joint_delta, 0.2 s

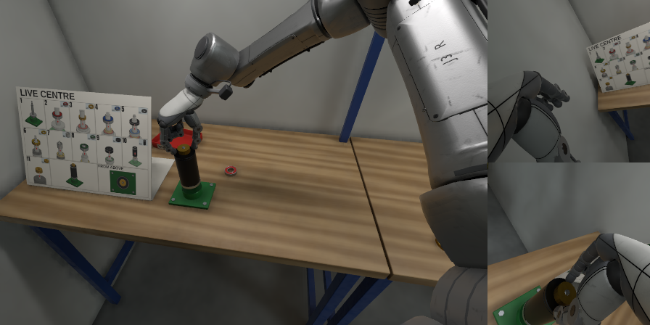R joints 113 47 -130 86 -4 41 94, 634 -46 185, -1 -1 -100, -1 100 -1, 23, tips 14 23 134, 16 76 135, 7 48 71, -12 46 62. L joints 15 108 32 104 106 -94 26, 460 523 501, 0 0 -100, -100 0 0, 104, tips 9 10 133, 25 -112 135, 7 -113 135, -11 -113 131. Torso joints 712. Base. Head -20 41. Camera 134 -27 558, 70 -26 -66, -34 -94 0

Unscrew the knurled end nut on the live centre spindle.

R579511421635533250714501t501500500i500501500m499500506r501499506 L500499500500499499499500
